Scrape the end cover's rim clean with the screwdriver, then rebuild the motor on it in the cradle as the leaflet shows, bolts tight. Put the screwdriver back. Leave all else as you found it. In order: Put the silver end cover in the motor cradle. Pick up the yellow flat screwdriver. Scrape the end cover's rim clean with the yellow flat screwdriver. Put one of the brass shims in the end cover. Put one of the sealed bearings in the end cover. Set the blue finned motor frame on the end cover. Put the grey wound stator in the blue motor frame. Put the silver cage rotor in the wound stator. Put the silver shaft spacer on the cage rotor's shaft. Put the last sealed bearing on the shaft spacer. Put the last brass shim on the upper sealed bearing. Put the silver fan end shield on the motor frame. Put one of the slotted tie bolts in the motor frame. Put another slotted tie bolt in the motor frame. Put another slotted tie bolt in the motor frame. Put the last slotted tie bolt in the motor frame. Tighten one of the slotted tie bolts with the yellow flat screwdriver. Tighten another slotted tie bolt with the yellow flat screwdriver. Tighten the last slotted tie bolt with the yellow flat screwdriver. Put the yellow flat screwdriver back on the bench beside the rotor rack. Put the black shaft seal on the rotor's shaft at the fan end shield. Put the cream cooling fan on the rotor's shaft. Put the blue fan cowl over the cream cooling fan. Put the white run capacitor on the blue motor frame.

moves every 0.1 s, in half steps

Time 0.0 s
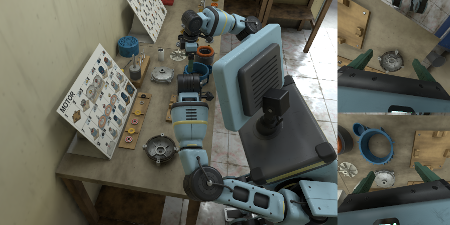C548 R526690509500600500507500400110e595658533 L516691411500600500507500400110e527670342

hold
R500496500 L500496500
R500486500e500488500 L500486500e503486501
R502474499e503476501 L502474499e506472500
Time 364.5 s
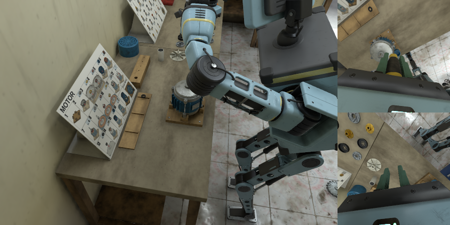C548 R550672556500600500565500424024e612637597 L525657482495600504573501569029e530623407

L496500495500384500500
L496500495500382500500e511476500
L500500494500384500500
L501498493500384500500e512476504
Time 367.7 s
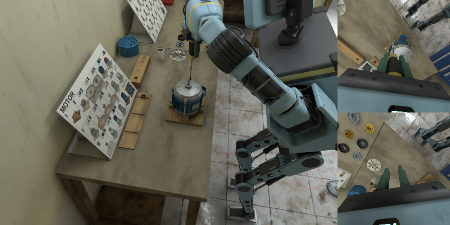C548 R550673556500600500565500424024e612637597 L527658483504600502534501406029e542602406

L500512494499614498500e474536500
L498512494499614498500e475536503
L498512494500612500500e477534503
L496512495500612500500e480532504
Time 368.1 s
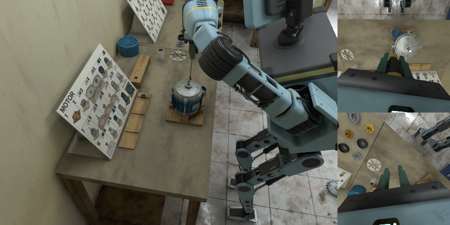C548 R550672556500600500565500424024e612637597 L527658482504600498452500412029e538608406

L494512496499614498500e482532503
L492514497499614498500e483530505
L493514499499614498500e486526503
L493514499499614498500
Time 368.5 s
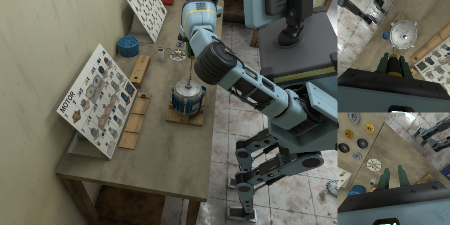C548 R550672556500600500565500424024e612637597 L527658481501600495403500477029e535613407

L494514500499614498500
L494514500499614498500e486528501
L494514502499614498500e487526501
L495514504499614498500e488524498
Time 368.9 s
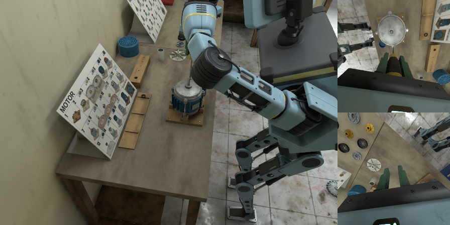C548 R550672556500600500565500424024e612637597 L526658481496600496418500558029e532618408

L496514506499614498500e487528501
L498514505499614498500e487528499
L498514505497614499500e488526498
L500514506497614497500e489528500
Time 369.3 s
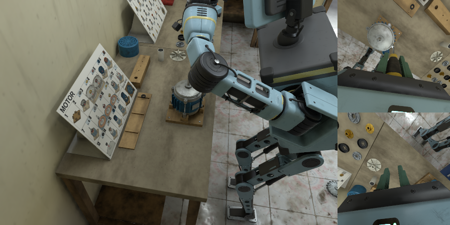C548 R550672556500600500565500424024e612637597 L525658482493600500489499599029e531622407

L500514504497614497500e488530498
L501514504497614499500e489528500
L501514504497612499500e490528502
L501514502497580499500e493522503
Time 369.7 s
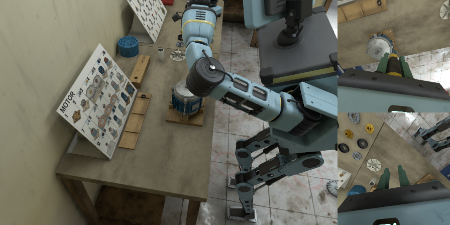C548 R550672556500600500565500424024e612637597 L525658483495600504567500574029e529626407

L499514498497536499500
hold
hold
L499502496e504488499
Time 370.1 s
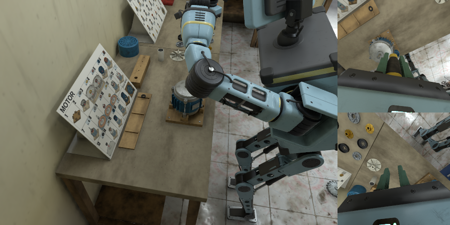C548 R550672556500600500565500424024e612637597 L525658483495600505577500563029e529627407

L499490498e510472498
L499482498e510474503
L499478498500494500500e507482501
L499482496500462500500e508480499
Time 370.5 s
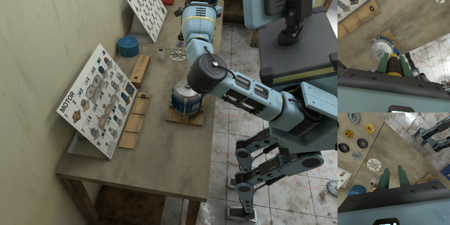C548 R550672556500600500565500424024e612637597 L525655483496600504576501565029e530622407

L498488494500428500500
L498490490500406500500
L501494487500396500500e510476494
L500494485500392500500e512472493
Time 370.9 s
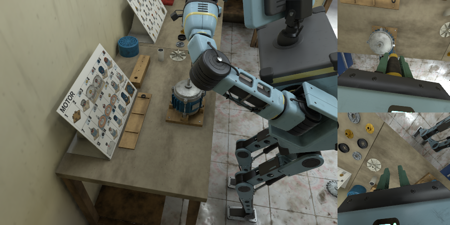C548 R550673556500600500565500424024e612637597 L526653481494600501520501598029e532617406

L500496483500390500500e511476489
L500500483500390500500e509480490
L501500482500390500500e511478489
L502500484499390498500e511480489
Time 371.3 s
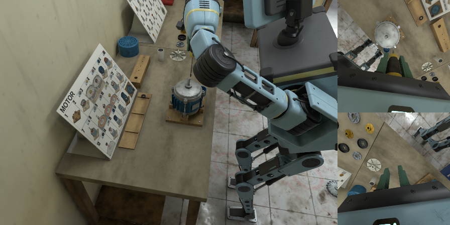C548 R550673556500600500565500424024e612637597 L526653478496600496441500580029e535612404

L502498484500392500500e511478489
L500498485500392500500e512478487
L500500485500398500500e513478488
L500500489500416500500e504492490
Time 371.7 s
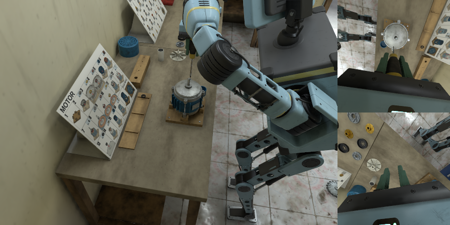C548 R550673556500600500565500424024e612637597 L526653475500600494401500512029e537607402

L501498493500438500500
L500500496500466500500
L501500497500488500500
hold
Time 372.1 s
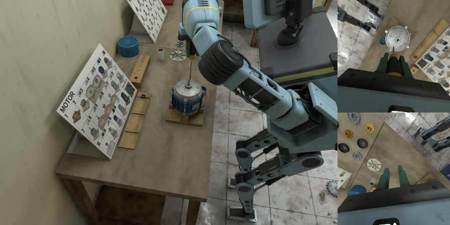C548 R550672556500600500565500424024e612637597 L526653474501600495402500482029e537607401

hold
hold
L504506505507500501500
L509512507512500504500
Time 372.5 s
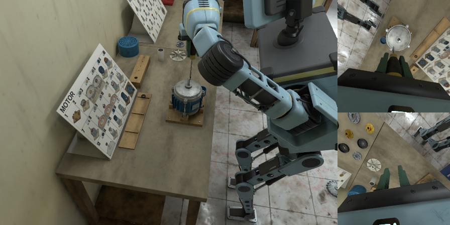C548 R550673556500600500565500424024e612637597 L526654474500600498402500482029e537607400

L509516507517500506500
L510520509519500505500
L505520507517500504500
L501516504510500504500
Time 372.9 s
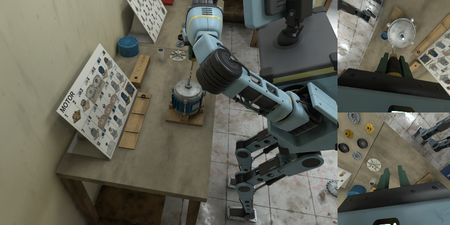C548 R550672556500600500565500424024e612637597 L528658476496599510402498482029e536609394

L501510502505500502500
L500508500
L500506500
L500506500
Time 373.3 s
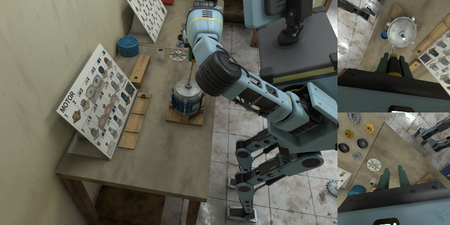C548 R550672556500600500565500424024e612637597 L528659476496599512402498482029e535610392

L502506499
L504506500
L505506502
L507506501
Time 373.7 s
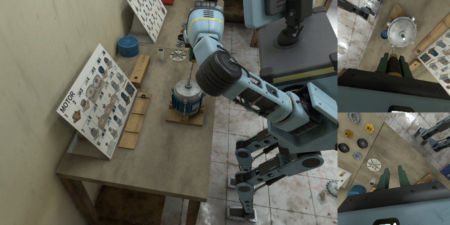C548 R550673556500600500565500424024e612637597 L528659476494599512402496482029e535610392

L507506501
L507506501
L509506501
L510504503
